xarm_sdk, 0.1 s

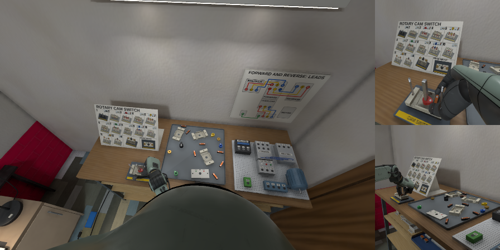R 402 347 48, -5 54 -84, 100 10 0, 14, tips 20 32 149, 21 78 149, 8 52 83, -13 49 74. Base. Camera 103 16 953, 60 13 -79, 21 -98 0
arm.set_servo_cartesian([401.9, 347.0, 47.7, 179.8, -33.2, 95.7])
arm.set_gripper_position(102)
arm.move_thumb(20.3, 32.2, 149.0)
arm.move_index(21.0, 78.0, 149.5)
arm.move_middle(8.0, 52.2, 82.7)
arm.move_ring(-13.4, 49.4, 73.6)
base.move(0.0, 0.0, 0.0)

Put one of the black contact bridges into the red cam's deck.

arm.set_servo_cartesian([403.2, 346.3, 44.5, 179.8, -33.1, 95.7])
arm.set_gripper_position(0)
arm.move_thumb(21.3, 36.2, 148.2)
arm.move_index(21.4, 74.6, 148.7)
arm.move_middle(7.9, 52.3, 83.3)
arm.move_ring(-13.4, 49.4, 73.5)
